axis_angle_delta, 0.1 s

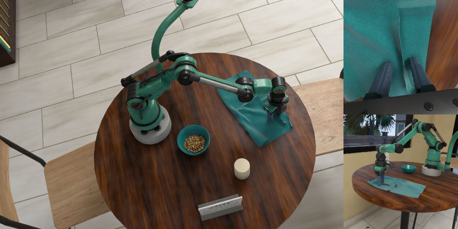R 367 224 761, 0 0 -100, 37 93 0, 28. Camera 560 -387 1866, -39 35 -85, 84 52 -17

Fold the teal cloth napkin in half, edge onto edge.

position: 0.0 0.0 0.0; gripper: 0.0
